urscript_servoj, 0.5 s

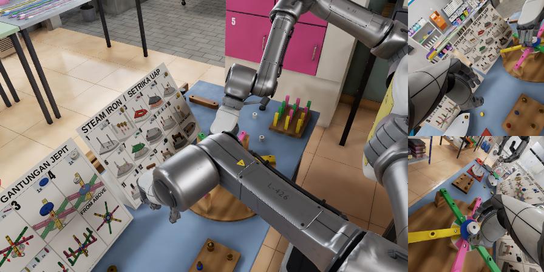R joints 114 23 -105 107 93 -20 22, 500 210 119, 0 -1 -100, 5 100 -1, 45, tips 14 20 134, 25 81 135, 6 81 135, -11 43 71. L joints 110 120 -103 119 109 -56 -6, 482 534 244, 0 0 -100, -92 40 0, 32, tips 15 -27 134, 25 -75 135, 7 -75 135, -11 -44 71. Torso joints 626. Base. Camera 204 849 804, 38 -65 -66, -87 -48 -2
servoj([1.9918, 0.4095, -1.8246, 1.8733, 1.6175, -0.3435, 0.3770]) # right
rq_move(144) # right
set_thumb([0.014, 0.020, 0.134]) # right
set_index([0.025, 0.081, 0.135]) # right
set_middle([0.006, 0.081, 0.135]) # right
set_ring([-0.011, 0.043, 0.071]) # right
servoj([1.9268, 2.0890, -1.8017, 2.0743, 1.9107, -0.9714, -0.1103]) # left
rq_move(176) # left
set_thumb([0.015, -0.027, 0.134]) # left
set_index([0.025, -0.075, 0.135]) # left
set_middle([0.007, -0.075, 0.135]) # left
set_ring([-0.011, -0.044, 0.071]) # left
set_torso([0.626])
set_base([0.000, 0.000, 0.0000])

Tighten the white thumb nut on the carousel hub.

servoj([1.7094, 0.3766, -1.4247, 1.6667, 2.0067, -0.8201, -0.4924]) # right
rq_move(143) # right
set_thumb([0.014, 0.020, 0.135]) # right
set_middle([0.007, 0.081, 0.136]) # right
servoj([1.9270, 2.0901, -1.8017, 2.0746, 1.9115, -0.9713, -0.1115]) # left
set_thumb([0.014, -0.026, 0.134]) # left
set_index([0.025, -0.074, 0.135]) # left
set_middle([0.007, -0.076, 0.135]) # left
set_base([0.000, 0.000, -0.0002])
